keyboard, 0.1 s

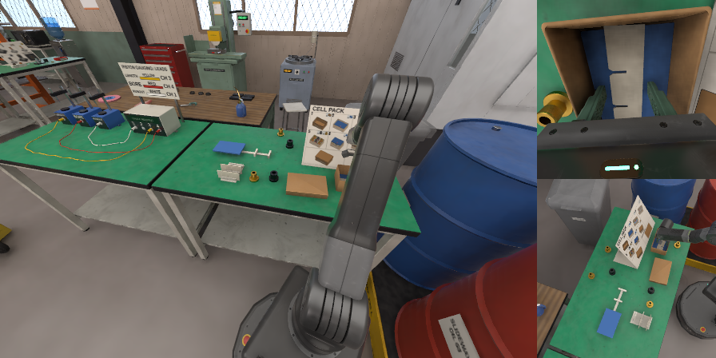R 404 578 598, 0 100 0, 20 0 98, 60. Base. Camera 602, 0 68 73, 100 0 0

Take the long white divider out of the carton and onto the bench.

> x4
